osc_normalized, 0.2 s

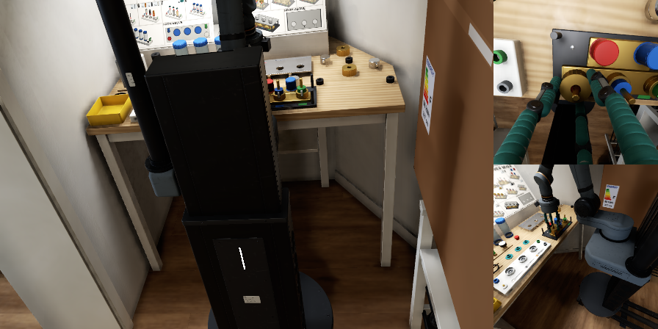R 454 -1 884, 0 0 -100, 73 -68 0, 51. Base. Camera -930 -234 1632, 78 18 -60, 11 -98 -15

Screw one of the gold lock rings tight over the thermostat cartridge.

[0.000, 0.000, 0.000, 0.000, 0.000, -0.532, -0.02, 0.000, 0.000, 0.000]
